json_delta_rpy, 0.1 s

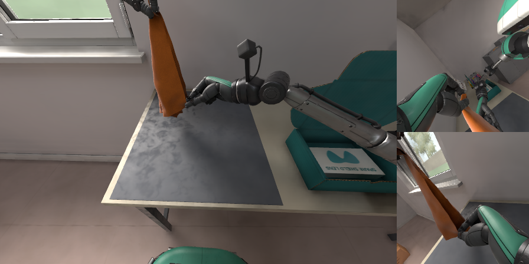R 525 57 154, -21 83 -52, 96 26 3, 0, tips 13 41 124, 17 49 125, 6 45 63, -11 43 56, -22 42 51. L 526 112 362, -10 -56 -82, 14 81 -57, 0, tips 17 -41 123, 17 -54 123, 7 -45 63, -10 -43 56, -22 -42 51. Base. Head 3 34. Camera 190 5 395, 67 5 -74, 6 -100 -1

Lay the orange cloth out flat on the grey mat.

{"right": {"position": {"x": 2.3, "y": -7.2, "z": 2.8}, "rotation": {"roll": -1.5, "pitch": -1.3, "yaw": -0.3}}, "left": {"position": {"x": 2.5, "y": -0.1, "z": -1.0}, "rotation": {"roll": 0.5, "pitch": 0.0, "yaw": 2.6}}}
